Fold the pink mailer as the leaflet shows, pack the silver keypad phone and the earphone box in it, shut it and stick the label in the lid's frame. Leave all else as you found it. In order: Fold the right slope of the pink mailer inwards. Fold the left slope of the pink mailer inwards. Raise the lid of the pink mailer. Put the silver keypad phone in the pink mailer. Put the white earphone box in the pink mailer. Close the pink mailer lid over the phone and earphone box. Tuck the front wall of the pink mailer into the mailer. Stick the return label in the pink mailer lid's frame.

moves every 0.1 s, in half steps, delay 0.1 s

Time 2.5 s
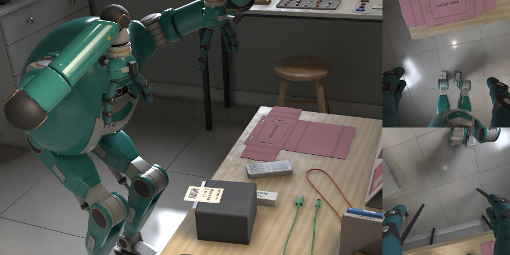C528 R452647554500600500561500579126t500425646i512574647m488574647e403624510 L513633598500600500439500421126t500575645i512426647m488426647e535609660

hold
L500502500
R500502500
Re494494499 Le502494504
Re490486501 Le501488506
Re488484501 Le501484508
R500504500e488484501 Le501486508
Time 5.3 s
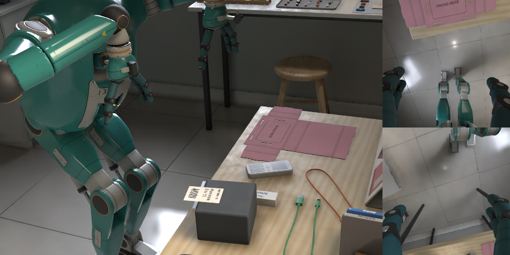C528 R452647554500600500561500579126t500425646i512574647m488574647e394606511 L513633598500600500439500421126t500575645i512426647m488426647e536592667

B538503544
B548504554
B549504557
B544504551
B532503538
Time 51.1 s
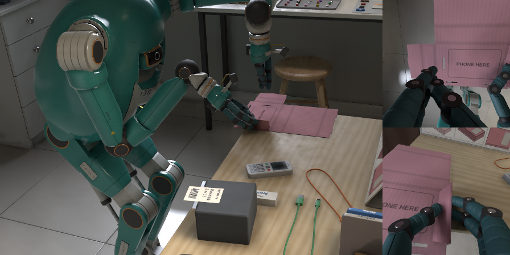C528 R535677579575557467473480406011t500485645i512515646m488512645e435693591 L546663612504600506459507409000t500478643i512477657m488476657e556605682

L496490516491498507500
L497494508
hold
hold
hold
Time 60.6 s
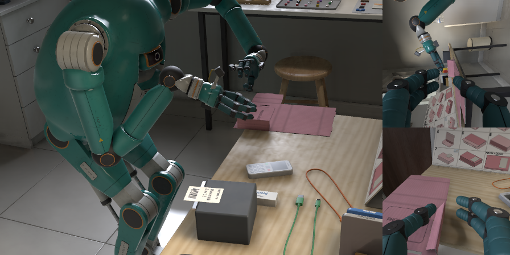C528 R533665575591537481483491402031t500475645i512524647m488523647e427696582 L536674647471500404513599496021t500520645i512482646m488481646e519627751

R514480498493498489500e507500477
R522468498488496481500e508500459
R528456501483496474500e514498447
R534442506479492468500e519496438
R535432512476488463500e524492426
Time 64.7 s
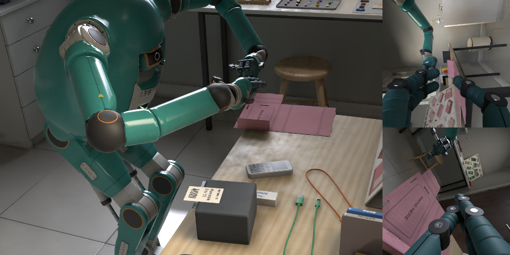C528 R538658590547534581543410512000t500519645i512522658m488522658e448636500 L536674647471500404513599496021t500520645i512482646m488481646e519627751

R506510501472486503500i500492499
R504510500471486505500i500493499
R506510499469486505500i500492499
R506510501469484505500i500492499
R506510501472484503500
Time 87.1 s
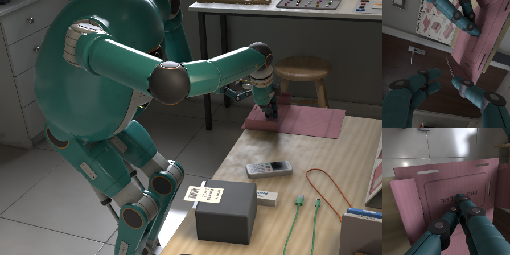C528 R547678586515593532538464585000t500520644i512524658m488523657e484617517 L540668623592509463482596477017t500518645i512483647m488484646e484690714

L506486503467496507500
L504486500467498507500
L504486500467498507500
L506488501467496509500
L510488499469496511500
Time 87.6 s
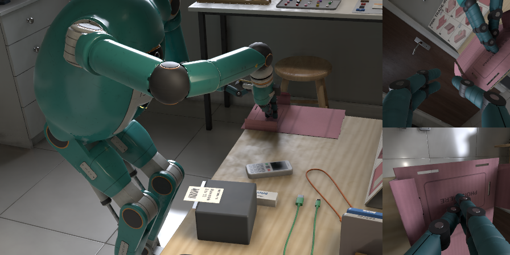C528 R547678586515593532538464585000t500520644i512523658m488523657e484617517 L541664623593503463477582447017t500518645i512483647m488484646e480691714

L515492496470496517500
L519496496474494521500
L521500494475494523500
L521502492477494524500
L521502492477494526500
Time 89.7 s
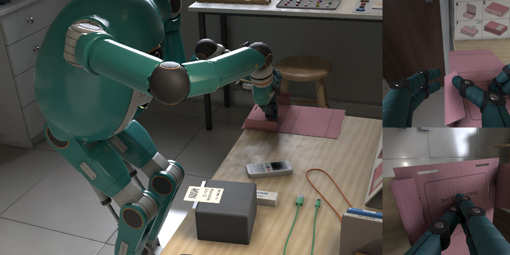C528 R547678586515593532538464585000t500520644i512524658m488523657e484617517 L556666618586537466460510409017t500518645i512483647m488484646e479696685

L500518496
L500518496
L500518496
L499516494
L499514494
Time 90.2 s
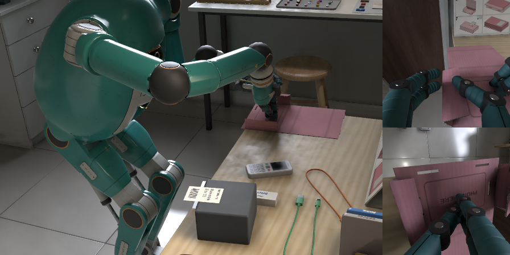C528 R547678586515593532538464585000t500520644i512524658m488523657e484617517 L556670617586537466460510409017t500518645i512483647m488484646e477696687

L499514494
L499516494
L497516494
L496512496
L498510496
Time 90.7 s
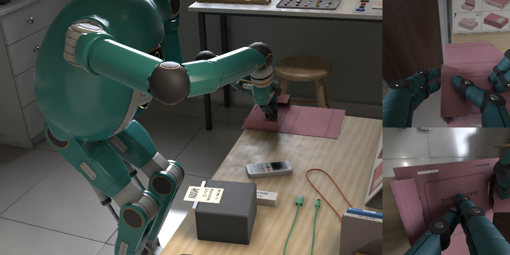C528 R547678586515593532538464585000t500520644i512524658m488523657e484617517 L555674616586537466460510409017t500518645i512483647m488484646e475696688

L500510496
L502510496
L502508498
L502508500
L502510500
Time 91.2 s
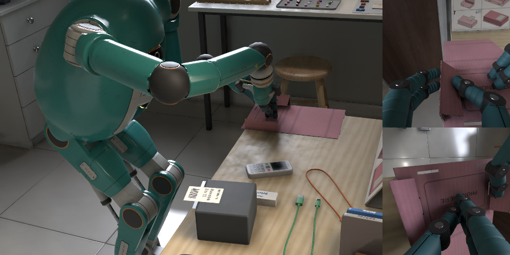C528 R547678586515593532538464585000t500520644i512524658m488523657e484617517 L555676615586537466460510409017t500518645i512483647m488484646e474696689

L502510500t500501501
hold
hold
hold
Lt500496499i500502500m500501500
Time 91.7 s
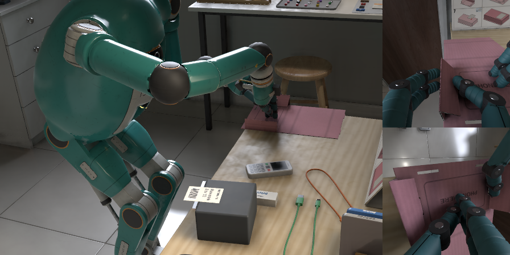C528 R547678586515593532538464585000t500520644i512524658m488523657e484617517 L555677615586537466460510409019t500519646i512483647m488484646e474696690

L502502500t500493497i500505498m500504499
L502502502
Lt500495498
Lt500498500
hold
L500502502i500503499
L502504502
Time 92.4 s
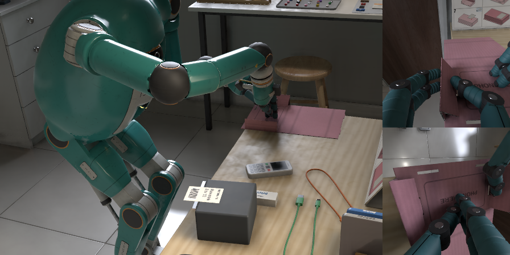C528 R547678586515593532538464585000t500521644i512524658m488523657e484617517 L555678615586537466460510409012t500515645i512485646m488487646e474696690

Lm500499500
hold
Lt500497499
Lm500501500
Lt500496499
Li500504500
hold
Li500503499
Lt500498499i500502499m500499500
L502504498i500501499
Lt500499500m500498501
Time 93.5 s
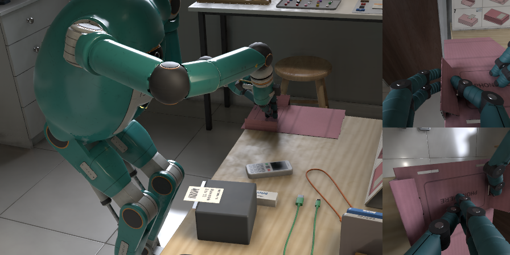C528 R547678586515593532538464585000t500521644i512524658m488523657e484617517 L555678615586537466460510409012t500515645i512485646m488487646e473696690

hold
L500502498t500498499i500503499m500500501
hold
Lt500499500i500501500
Lm500499500
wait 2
Lt500500499i500501500
Lt500500499i500501500m500501500
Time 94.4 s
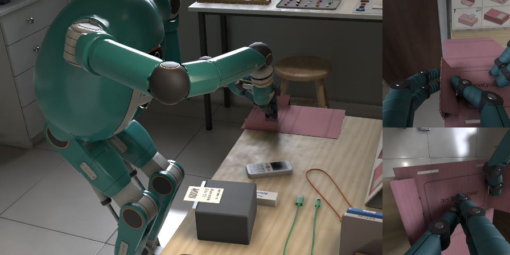C528 R547678586515593532538464585000t500521644i512524658m488523657e484617517 L555678615586537466460510409014t500516645i512484647m488486647e473696690

Lt500502500i500499500m500499500
Lt500503501i500497500m500498500
Lt500504501i500496500m500496500
Lt500505500i500496500m500495500
Li500498500
Lm500497500
hold
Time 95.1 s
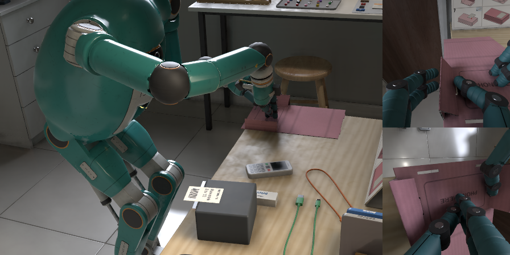C528 R547678586515593532538464585000t500521644i512524658m488523657e484617517 L555678615586538466460510409025t500521645i512480647m488480647e473696690

hold
Le517498510
Le548496525
Le569490536
Le575486534
Le575482530
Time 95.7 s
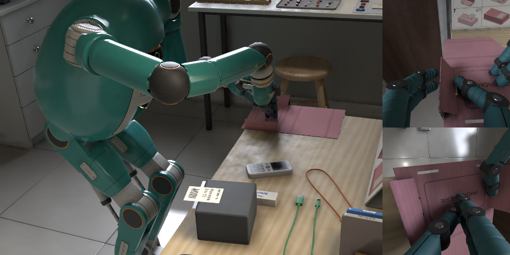C528 R547678586515593532538464585000t500521644i512524658m488523657e484617517 L555678615586537466460510409025t500522645i512480647m488479647e486694697

Le575478528
Le574472524
Le570470520
L502492500e551478508
L504482500
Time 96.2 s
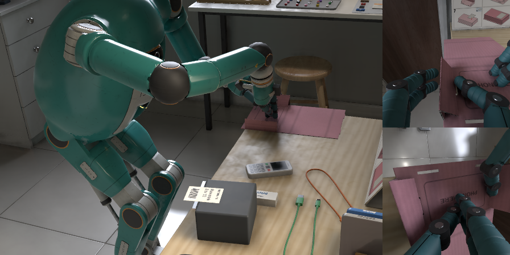C528 R547678586515593532538464585000t500521644i512524658m488523657e484617517 L555678615587537466460510409025t500522645i512480647m488479647e505687702

L504470500
L504460500
L512466505490506501500
L525482515480516502500
L530494517478520502500e514464590
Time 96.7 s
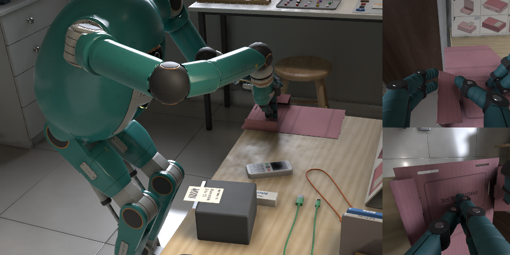C528 R547678586515593533538464585000t500521644i512524658m488523657e484617517 L557669616585536461457505410025t500522645i512480647m488479647e508685706

L531498513478518500500e546432595
L529498511476518499500e582388601
L529502515478518502500e584366596
L530504521477520504500
L536502522475520503500e495436570
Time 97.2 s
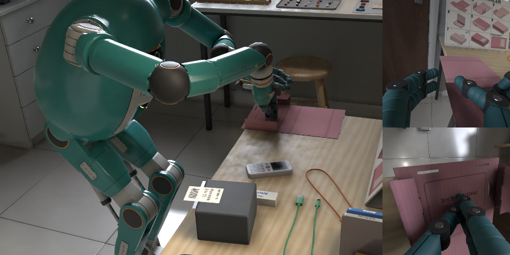C528 R547678586515593532538464585000t500521644i512524658m488523657e484617517 L565668620576525440442486420025t500522645i512480647m488479647e522659731

L538502522474522503500e486450557
L538502518473522505500e483462544
L535506514475522507500e483482528
L529508507478520514500e490492515
L524512501482518522500e499494506
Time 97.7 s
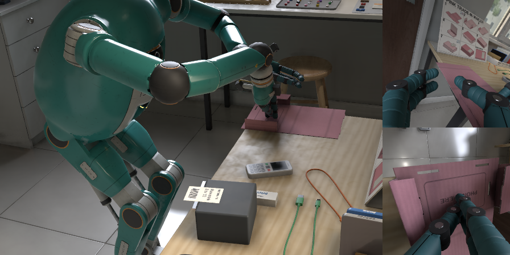C528 R547678586515593532538464585000t500521644i512524658m488523657e484617517 L573669624562513423429467437025t500522645i512480647m488479647e519651741

L523510494483516526500
L519512492487514529500e511492493
L517510492489514529500
L517512492489514529500
L517512490489514531500
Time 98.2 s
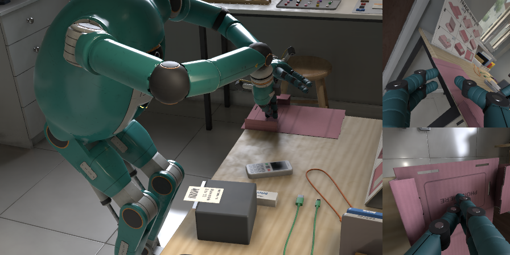C528 R547678586515593532538464585000t500521644i512524658m488523657e484617517 L579672623545514412433440456025t500522645i512480647m488479647e521649740

L519508488489512531500
L519508490489512529500e510514481
L517512490489514529500
L517514492489514529500e505528474
L517514492489512531500e503532472
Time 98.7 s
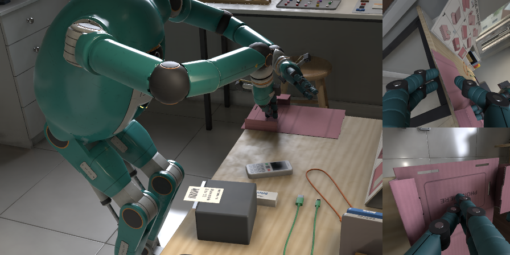C528 R547678586515593532538464585000t500521644i512524658m488523657e484617517 L583675620531515406447420470025t500522645i512480647m488479647e524652736

L517514492489512531500
L517514490489514529500e508530463
L517512490489514529500e506532458
L517512490489514529500
L517512492489512529500e511524455
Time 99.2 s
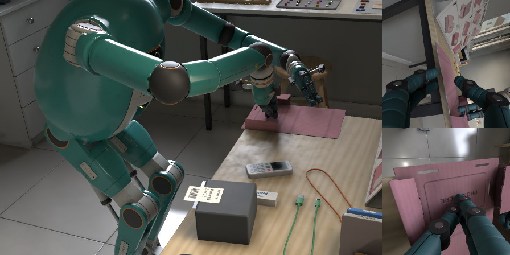C528 R547678586515593532538464585000t500521644i512524658m488523657e484617517 L587678617513510401472405487025t500522645i512480647m488479647e526662724

L517514492489512531500e510528449
L517514488489514529500e512524443
L516514484491512527500e514518441
L511512477494508519500
L505510470497504508500e506512462
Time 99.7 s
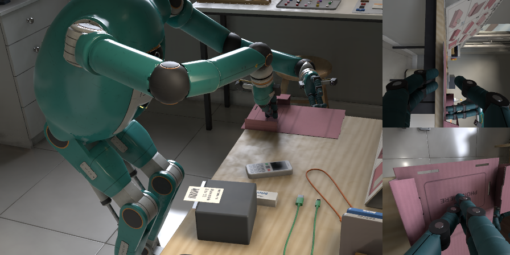C528 R547678586515593532538464585000t500521644i512524658m488523657e484617517 L591681615500501400496400499025t500522645i512480647m488479647e529667712

L503508474
L502504482
L501502490
hold
hold
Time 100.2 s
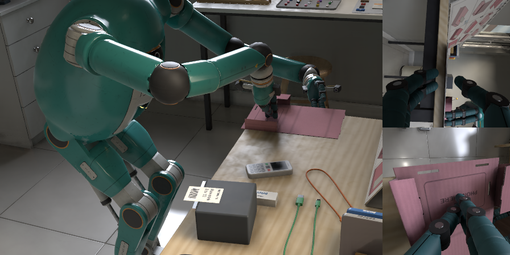C528 R547678586515593532538464585000t500521644i512524658m488523657e484617517 L591683609498500400500400500025t500522645i512480647m488479647e530669705

L502500500
Lt500496500i500503500m500504500
L500498504503496494500t500497499i500503499m500503499
L495494508505494487500t500497500i500503500m500503500
L493490511506490479500t500497499i500503499m500502499
L491488513509488471500t500493498i500506498m500505498
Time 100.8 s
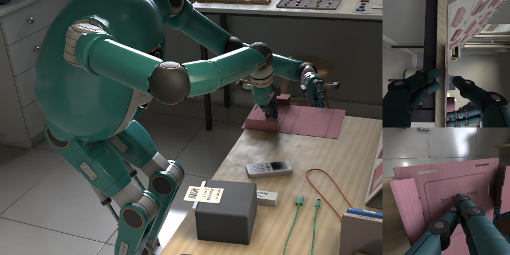C528 R547678586515593532538464585000t500521644i512524658m488523657e484617517 L591681610502503400492400497019t500519645i512483646m488482646e529669708

L488488515509486469500t500499500i500501500m500501500
L488486515509486469500t500497499i500503499m500503499
L488488515509486469500t500503501i500497501m500498501
L490488515509486469500t500503501i500498501
L490486515509486469500m500498501
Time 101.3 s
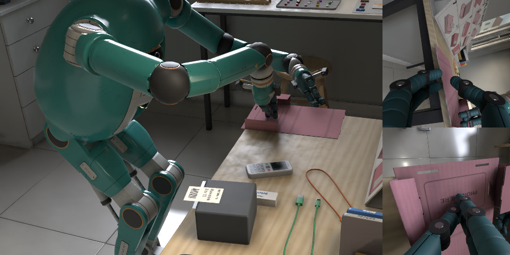C528 R547678586515593532538464585000t500521644i512524658m488523657e484617517 L588678615519510402462409484015t500516645i512484646m488484646e521668722

L488484515509488469500
L488486517509486469500
L488488517509486469500
L490488515509488469500
L490488515509486469500
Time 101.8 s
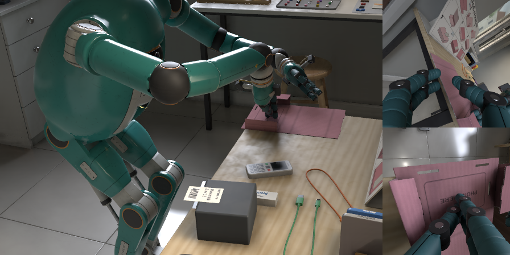C528 R547678586515593532538464585000t500521644i512524658m488523657e484617517 L585674619533511406441425470017t500518645i512484647m488483646e517666730

L487488511511486471500
L481486504511488473500e554388540
L480486500513488477500e570366522
L481490506514484481500
L481496506518482484500
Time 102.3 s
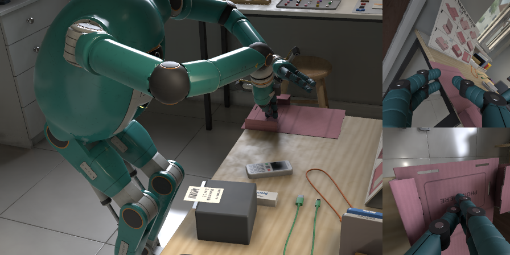C528 R547678586515593532538464585000t500521644i512524658m488523657e484617517 L581670621547511413429446455017t500518645i512484647m488483646e527643738

L476496501522482486500
L470492497524480484500
L464494494526480485500
L462494494526480485500
L464494494526478485500
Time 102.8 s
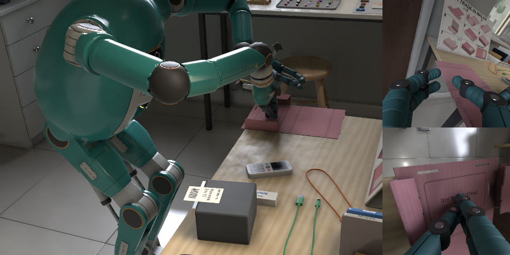C528 R547678586515593532538464585000t500521644i512524658m488523657e484617517 L572668621565520426433468433018t500518645i512483647m488483646e535631735

L465494492526478485500
L465492492524480484500e524536448
L465490492524480484500
L469494491525478491500
L469498489526478497500
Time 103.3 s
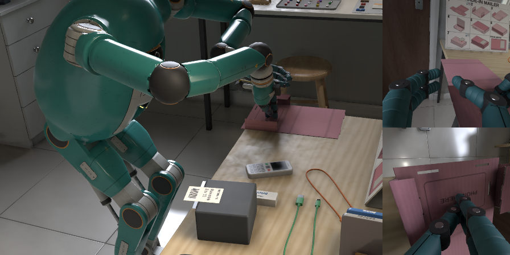C528 R547678586515593532538464585000t500521644i512524658m488523657e484617517 L563666620581525446446495416018t500518645i512483647m488483646e541639723

L471504485524480503500e505564420
L477506486517482508500e472594439
L485506492513486507500e465584456
L490506497510490505500e477548467
L494512495e484528484
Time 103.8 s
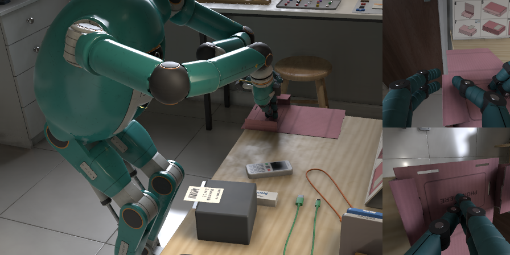C528 R547678586515593532538464585000t500521644i512524658m488523657e484617517 L556667617586537465459509409018t500518645i512483647m488483646e538658705

L498516496e482524498
L499516494
L497516492e482522498
L499516492
L501518494e482520502
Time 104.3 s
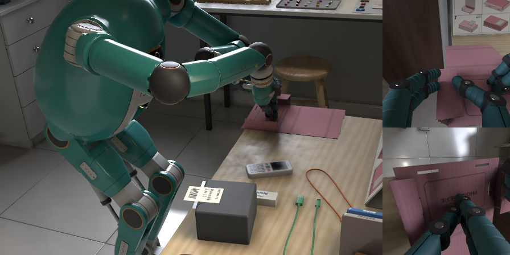C528 R547678586515593532538464585000t500521644i512524658m488523657e484617517 L555671616587537467461510409019t500518645i512483647m488481647e533666702

L499520492e478524502
L499522492t500499500i500501500m500503500
L501520490t500496499i500504499m500510498e482518500
L501518488t500492497i500507498m500516496e478522500
L499514490t500490496i500508497m500519495
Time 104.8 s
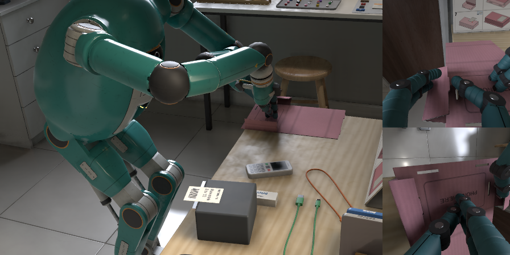C528 R547678586515594532538465585000t500521644i512523658m488522657e484617517 L555675615587537468461511408019t500514644i512487646m488470649e528672702

Rm500487498 L499512492t500493497e482516502
L500498498500500500500e502498498
L500494498
hold
Lt500499500
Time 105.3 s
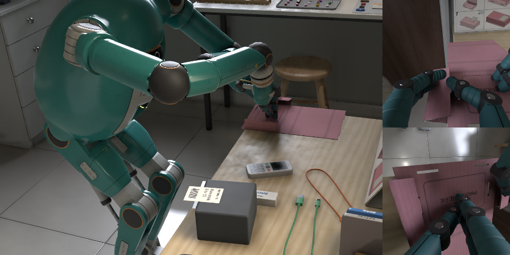C528 R547678586515594532538465585000t500521644i512523658m488522657e484617517 L555675616588537469462512408009t500508642i512492644m488473648e528672702

hold
L498500496t500501500i500499500m500516495
L500496496t500507502i500492502m500510497e494506501
L500488498t500516503i500485503m500503498e490510499
L500482498t500517503i500483503m500499499e490510497
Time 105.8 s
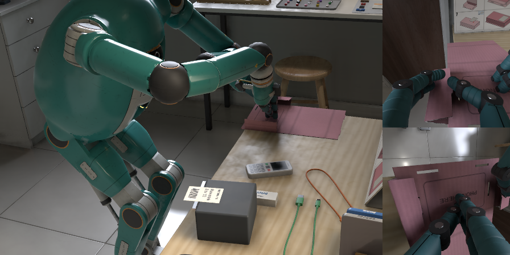C528 R547678586515593532538464585000t500521644i512523658m488522657e484617517 L556673616587537468462511408018t500515643i512486645m488475647e527673702

R500512500 L502480502t500513502
L503480510498502502500e493504507
L504480515i500497500e488506515
L504484517498502502500e486506519
L507490513
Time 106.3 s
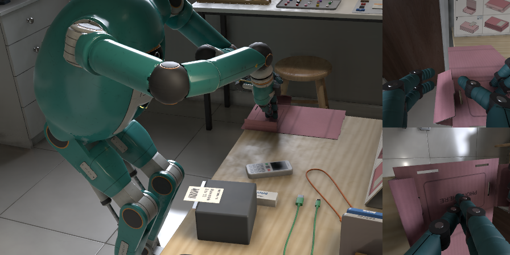C528 R547678586515593532538465585000t500521644i512523658m488522657e484617517 L556668618586538466460509409037t500528645i512474647m488473647e524674705

L505494511e489506511
L503496506500502500500
hold
hold
Le494506497
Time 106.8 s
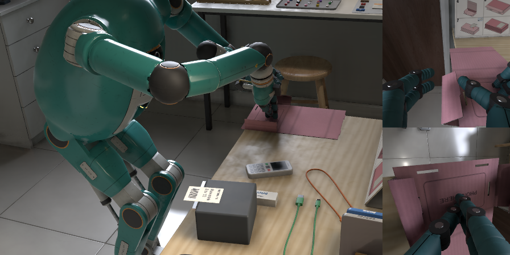C528 R547678586515594532538465585000t500521644i512523658m488522657e484617517 L557667620586538465459509409037t500528645i512473647m488473647e523674707

hold
hold
L502502502485494506500e474520501
L501506506473488511500e448538500
L501508508475488509500
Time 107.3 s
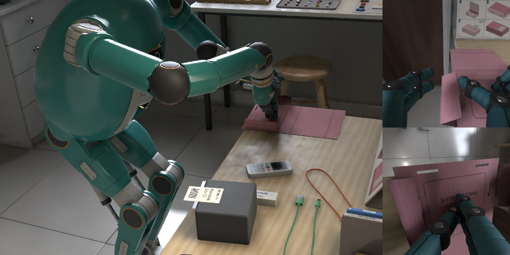C528 R547678586515593532538464585000t500521644i512523658m488522657e484617517 L557667620586538465462501408037t500528645i512473647m488473647e520677706

L501508506479490508500
L502508504479492508500
L502508504479492508500
L502508504479490508500
L500508502477490508500
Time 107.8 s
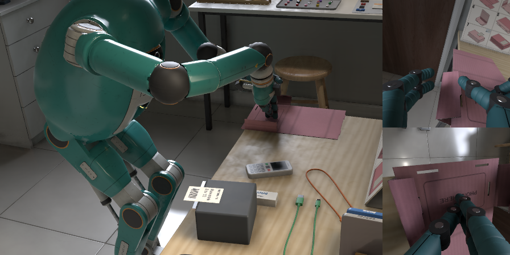C528 R547678586515593532538464585000t500521644i512523658m488522657e484617517 L557669622586538465471479407037t500528645i512473647m488473647e511683708

L500508502477490510500
L500508502479490510500
L500510502479490508500
L498508500479492508500
L498508498481492508500
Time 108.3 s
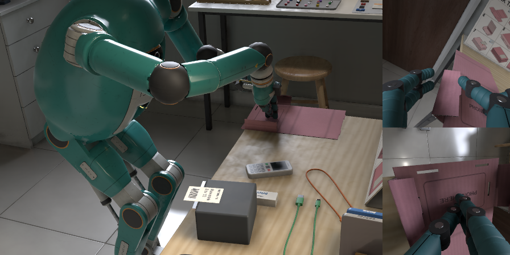C528 R547678586515593532538464585000t500521644i512523658m488522657e484617517 L556672622586537465483457411037t500528645i512473647m488473647e503687707

L498506496483492506500
L495506489487494505500
L490504481
L491502475500500500500
L495500475504502498500
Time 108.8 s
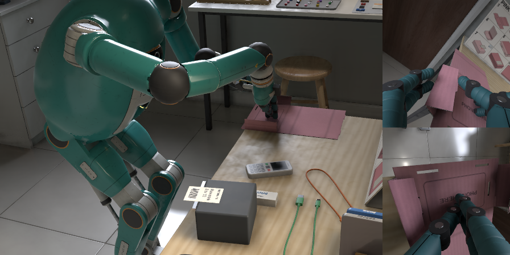C528 R547678586515593532538465585000t500521644i512523658m488522657e484617517 L554673618586537465489447416038t500528645i512473647m488473647e498690702

L498500486504502498500
hold
Lm500502500
hold
Lt500496500i500505500m500501500
L504500498506502499500t500490500
L506500499513506495500t500495500i500505500
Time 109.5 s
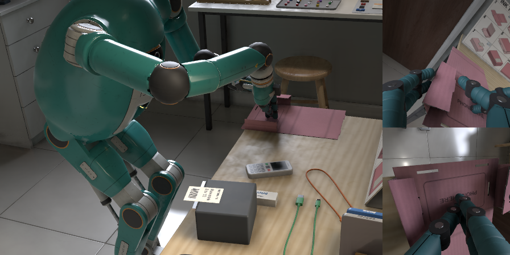C528 R547678586515593532538465585000t500521644i512523658m488522657e484617517 L554673617586537465488449415035t500526645i512475647m488472647e499690700

L505502494519510492500t500495500i500505500
L501506492527512489500t500497500i500505500
L499510492531512489500t500498499i500501499m500503499e534486504
L499512492531514489500t500495498i500503498m500506498
L501512494532514487500t500491497i500505498m500510498
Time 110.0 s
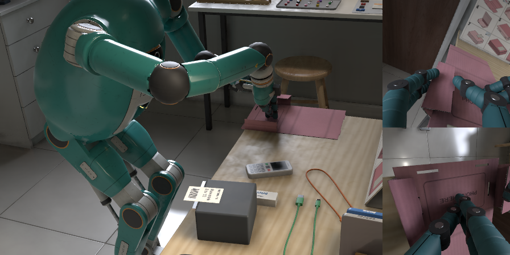C528 R547678586515593532538465585000t500521644i512523658m488522657e484617517 L554674615586537465477468408025t500519645i512481647m488472647e505687701

L501510494532514487500t500491497i500506498m500510498
L501510494529512489500t500492497i500506498m500510498
L500512496527512491500t500494498i500505499m500509498
L502512496523510492500i500504500m500509498
L502510496519508494500
